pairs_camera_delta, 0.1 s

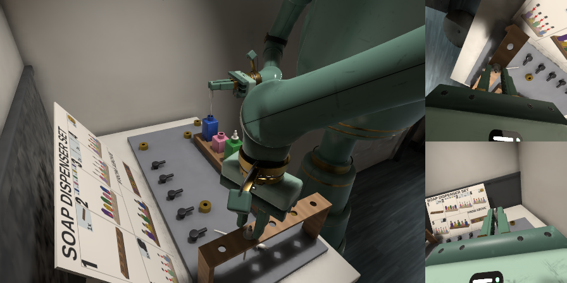R 2 -174 743, -93 16 -32, -35 -52 78, 9. L 65 142 408, -4 84 54, -75 -38 54, 22. Base. Camera 493, 4 -84 -54

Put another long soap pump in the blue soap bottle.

R: position x=+0 y=+18 z=+12 rotation rx=+0.0 ry=+0.1 rz=-0.1 grip=-9 | L: position x=-1 y=+11 z=+7 rotation rx=+0.0 ry=-0.1 rz=+0.0 | base forward=+0 left=+0 turn_left=+0.0
